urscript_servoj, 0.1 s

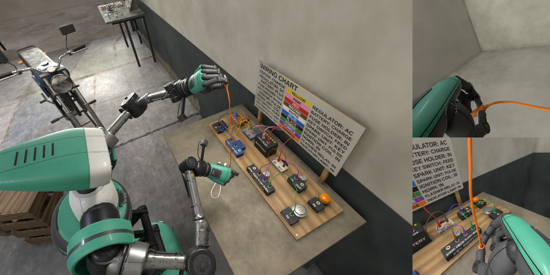R joints 74 31 -59 116 19 -107 129, 580 -83 201, 59 34 -73, 50 -87 0, 1, tips 17 34 106, 18 57 108, 7 44 65, -9 41 58, -21 41 53. L joints 116 32 -69 90 17 -13 36, 596 -49 620, 91 -42 0, 27 58 -76, 0, tips 18 -36 106, 19 -57 107, 6 -45 63, -10 -43 56, -22 -42 51. Torso joints 209. Base. Camera 299 -555 984, 25 65 -72, 89 -44 -8
servoj([1.2977, 0.5408, -1.0295, 2.0218, 0.3303, -1.8698, 2.2545]) # right
rq_move(252) # right
set_thumb([0.017, 0.034, 0.106]) # right
set_index([0.018, 0.057, 0.108]) # right
set_middle([0.007, 0.044, 0.065]) # right
set_ring([-0.009, 0.041, 0.058]) # right
set_little([-0.021, 0.041, 0.053]) # right
servoj([2.0220, 0.5545, -1.2117, 1.5758, 0.2958, -0.2182, 0.6233]) # left
rq_move(255) # left
set_thumb([0.018, -0.036, 0.106]) # left
set_index([0.019, -0.057, 0.107]) # left
set_middle([0.006, -0.045, 0.063]) # left
set_ring([-0.010, -0.043, 0.056]) # left
set_little([-0.022, -0.042, 0.051]) # left
set_torso([0.209])
set_base([0.000, 0.000, 0.0000])

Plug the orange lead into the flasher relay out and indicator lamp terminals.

rq_move(255) # right
set_thumb([0.020, 0.052, 0.095]) # right
set_index([0.022, 0.039, 0.096]) # right
set_middle([0.007, 0.045, 0.063]) # right
set_ring([-0.010, 0.042, 0.056]) # right
set_little([-0.021, 0.042, 0.051]) # right
servoj([2.0210, 0.5543, -1.2105, 1.5760, 0.2952, -0.2188, 0.6236]) # left
set_thumb([0.019, -0.051, 0.099]) # left
set_index([0.023, -0.040, 0.093]) # left
set_little([-0.021, -0.041, 0.051]) # left
set_base([0.000, 0.000, -0.0002])
